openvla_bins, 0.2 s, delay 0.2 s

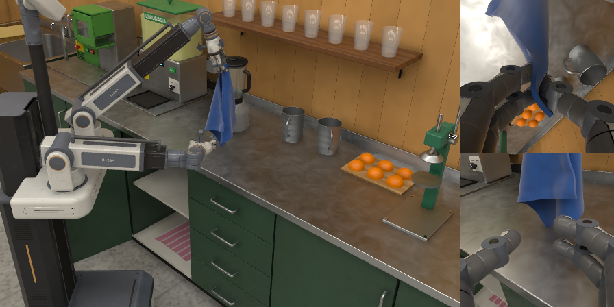R -105 -57 2145, 15 -32 93, 99 9 -13, 28, tips 0 -23 145, 12 22 147, -12 22 147. L -30 -368 2184, 32 80 51, 33 -60 73, 0, tips 0 7 146, 12 -5 148, -12 -2 147. Camera 2073, 1 -87 -49

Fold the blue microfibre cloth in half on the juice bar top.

128 128 128 128 128 128 58 128 128 128 128 128 128 128 128 128 128 128 128 128 128 128 0 128 128 128 128 128 128 128 128 128
